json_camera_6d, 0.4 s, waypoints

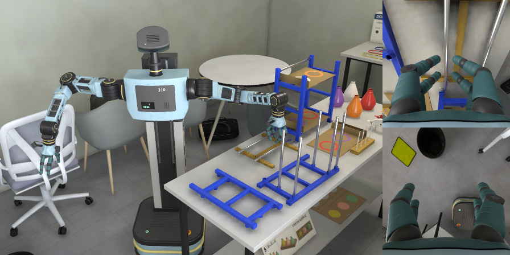R -732 201 1961, -12 91 40, 7 -40 92, 112, tips 19 -66 131, 19 66 131, -19 66 131, -19 -66 131. L 438 57 1951, 4 88 47, -66 -33 67, 21, tips 19 19 131, 19 -18 131, -19 -18 131, -19 18 131. Base. Camera 1063, -4 -88 -47
{"right": {"position": [-0.732, 0.201, 1.961], "rotation": [-0.991, -0.135, 0.020, 0.072, -0.396, 0.916], "gripper": 0.112, "thumb": [0.019, -0.066, 0.131], "index": [0.019, 0.066, 0.131], "middle": [-0.019, 0.066, 0.131], "ring": [-0.019, -0.066, 0.131]}, "left": {"position": [0.438, 0.057, 1.951], "rotation": [-0.749, 0.338, -0.571, -0.662, -0.329, 0.674], "gripper": 0.021, "thumb": [0.019, 0.019, 0.131], "index": [0.019, -0.018, 0.131], "middle": [-0.019, -0.018, 0.131], "ring": [-0.019, 0.018, 0.131]}, "base": [0.000, 0.000, 0.000]}

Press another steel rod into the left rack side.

{"right": {"position": [-0.732, 0.201, 1.961], "rotation": [-0.991, -0.135, 0.020, 0.072, -0.396, 0.915], "gripper": 0.112, "thumb": [0.019, -0.066, 0.131], "index": [0.019, 0.066, 0.131], "middle": [-0.019, 0.066, 0.131], "ring": [-0.019, -0.066, 0.131]}, "left": {"position": [0.439, 0.074, 1.960], "rotation": [-0.749, 0.337, -0.571, -0.662, -0.329, 0.673], "gripper": 0.021, "thumb": [0.019, 0.018, 0.131], "index": [0.019, -0.018, 0.131], "middle": [-0.019, -0.018, 0.131], "ring": [-0.019, 0.018, 0.131]}, "base": [0.000, 0.000, 0.000]}
